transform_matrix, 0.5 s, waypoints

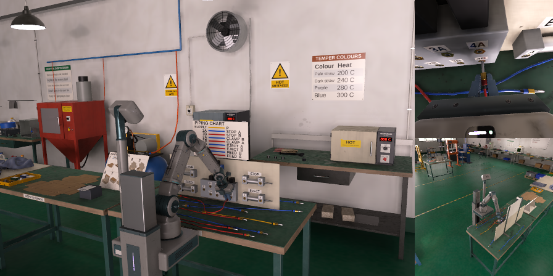R 613 -83 879, 50 -1 -86, -1 -100 0, 14. Base. Camera -1316 -1062 1625, 85 50 -16, 50 -87 -3
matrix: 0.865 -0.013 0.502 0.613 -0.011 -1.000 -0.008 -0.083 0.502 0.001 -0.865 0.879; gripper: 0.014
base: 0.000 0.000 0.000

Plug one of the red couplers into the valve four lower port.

matrix: 0.864 -0.016 0.503 0.622 -0.013 -1.000 -0.010 -0.084 0.503 0.002 -0.864 0.879; gripper: 0.007
